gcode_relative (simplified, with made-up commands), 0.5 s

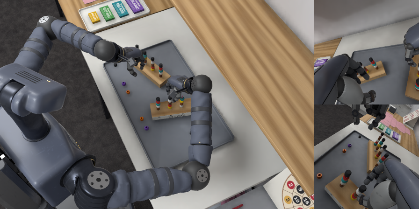R 549 -54 124, -17 8 -98, 25 97 4, 12, tips 15 28 124, 15 66 125, 7 45 65, -10 42 57, -22 41 52. L 505 90 198, 4 -18 -98, -98 -18 -1, 14, tips 15 -26 124, 15 -68 126, 7 -43 74, -10 -40 66, -22 -39 59. Camera -8 -575 1301, 35 38 -85, 73 -68 -1

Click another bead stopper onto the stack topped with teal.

T1 G91 G1 X-14.3 Y-10.7 Z32.1 A0.0 B0.0 C0.0 S14.0
T1 M100 (index) 0.7 -1.3 0.2
T1 M100 (middle) -0.9 0.5 4.3
T1 M100 (ring) 0.1 -1.0 6.2
T1 M100 (little) -0.1 1.0 5.4
T2 G91 G1 X5.8 Y41.7 Z-16.3 A0.0 B0.0 C0.0 S13.6
